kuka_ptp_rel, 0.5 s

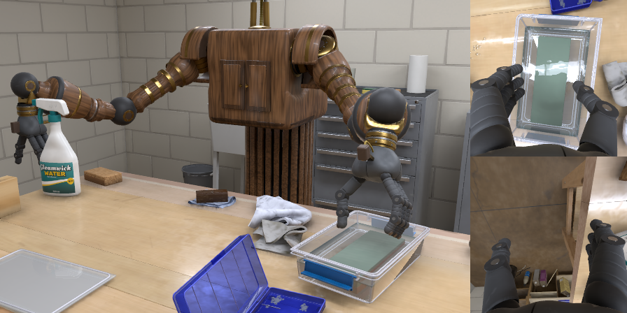R joints 51 23 62 16 -115 -102, 661 -453 60, 0 0 -100, 0 100 0, 126, tips 0 -75 145, 23 74 147, 0 74 147, -23 74 147. L joints 48 37 60 33 -85 63, 717 581 87, 47 3 -88, -13 -99 -10, 82, tips 0 51 145, 23 -49 147, 0 -49 147, -23 -49 147. Torso joints 747. Camera 1570 800 436, -83 -49 -25, -51 86 -1

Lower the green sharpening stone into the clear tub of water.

R: PTP_REL {A1 -0.03, A2 -0.01, A3 0.11, A4 0.00, A5 -0.07, A6 0.03}
L: PTP_REL {A1 1.06, A2 4.99, A3 13.15, A4 4.55, A5 -12.88, A6 5.98}
L: GRIP(110.9)
L: SET_thumb({thumb_x 0.0, thumb_y 14.1, thumb_z 0.2})
L: SET_index({index_x 0.0, index_y -13.9, index_z 0.0})
L: SET_middle({middle_x 0.0, middle_y -12.8, middle_z -0.3})
L: SET_ring({ring_x 0.0, ring_y -12.9, ring_z 0.1})
